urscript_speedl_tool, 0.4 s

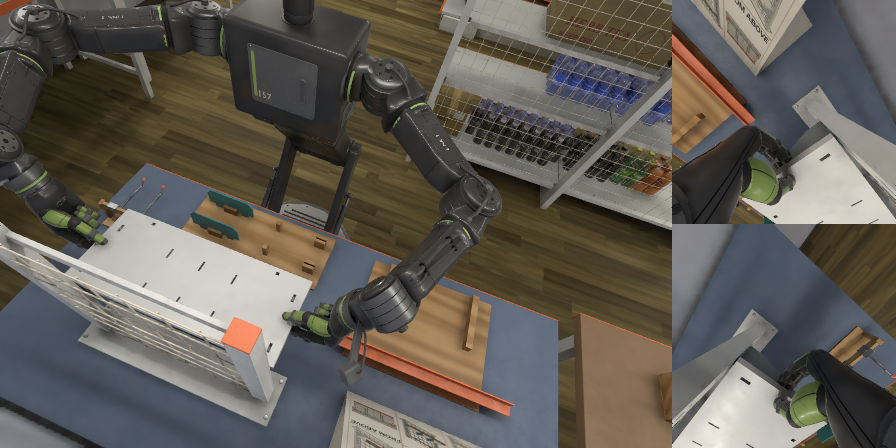R -393 639 351, 86 39 -34, -38 92 10, 7, tips 14 37 124, 22 60 126, 6 60 126, -10 43 56, -22 42 51. L -9 639 210, -86 40 31, -36 -92 17, 7, tips 15 -35 124, 25 -57 126, 5 -58 126, -10 -43 56, -22 -41 51. Base. Camera 1632, 9 83 56, 99 -11 0

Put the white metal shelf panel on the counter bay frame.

speedl(in_tool([0.000, 0.010, 0.005, 0.00, 0.00, 0.00]), a=5) # right
rq_move(255) # right
set_thumb([0.000, 0.000, 0.000]) # right
set_index([0.000, 0.000, 0.000]) # right
set_middle([0.000, 0.000, 0.000]) # right
set_ring([0.000, 0.000, 0.000]) # right
set_little([0.000, 0.000, 0.000]) # right
speedl(in_tool([-0.002, -0.009, 0.003, 0.00, 0.00, 0.00]), a=5) # left
rq_move(255) # left
set_thumb([0.000, 0.000, 0.000]) # left
set_index([0.000, 0.000, 0.000]) # left
set_middle([0.000, 0.000, 0.000]) # left
set_ring([0.000, 0.000, 0.000]) # left
set_little([0.000, 0.000, 0.000]) # left
set_base([0.000, 0.000, 0.000])
